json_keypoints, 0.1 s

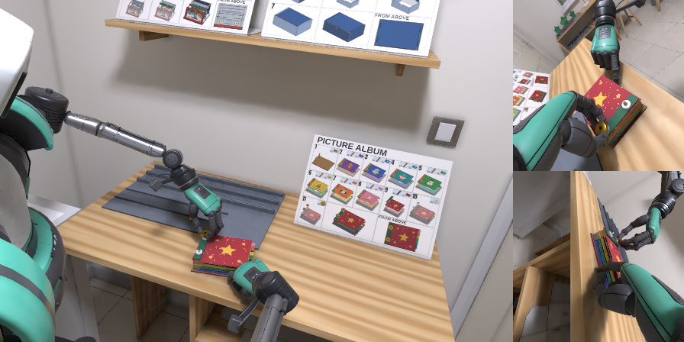R 495 101 0, 32 30 -90, -27 94 22, 0, tips 33 78 94, 29 110 121, 6 40 64, -10 37 59, -22 37 54. L 442 294 65, 3 0 -100, -63 78 -2, 15, tips 16 -33 123, 24 -63 125, 6 -62 124, -10 -42 56, -22 -41 51. Base. Camera 171 -475 679, 42 78 -45, 89 -44 8
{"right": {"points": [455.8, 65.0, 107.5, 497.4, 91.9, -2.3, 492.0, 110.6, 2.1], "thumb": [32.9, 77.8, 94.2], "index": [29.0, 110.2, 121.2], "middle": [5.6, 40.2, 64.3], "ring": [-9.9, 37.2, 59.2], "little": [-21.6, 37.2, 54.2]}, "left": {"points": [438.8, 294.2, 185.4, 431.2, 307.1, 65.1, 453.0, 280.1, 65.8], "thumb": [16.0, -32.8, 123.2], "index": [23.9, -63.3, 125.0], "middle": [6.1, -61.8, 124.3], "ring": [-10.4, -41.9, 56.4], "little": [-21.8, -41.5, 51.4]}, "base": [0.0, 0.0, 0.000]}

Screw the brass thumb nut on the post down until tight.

{"right": {"points": [456.2, 65.6, 106.7, 497.9, 92.1, -3.1, 492.5, 110.9, 1.2], "thumb": [33.1, 78.0, 94.3], "index": [29.1, 108.7, 121.9], "middle": [5.7, 39.7, 64.3], "ring": [-10.0, 37.2, 59.1], "little": [-21.6, 37.1, 54.6]}, "left": {"points": [441.2, 295.2, 184.1, 440.1, 303.4, 63.9, 445.9, 283.8, 64.3], "thumb": [16.1, -49.8, 117.2], "index": [22.3, -52.5, 121.7], "middle": [6.0, -54.9, 121.5], "ring": [-10.6, -42.1, 56.1], "little": [-21.4, -41.5, 51.3]}, "base": [0.1, -0.1, 0.000]}
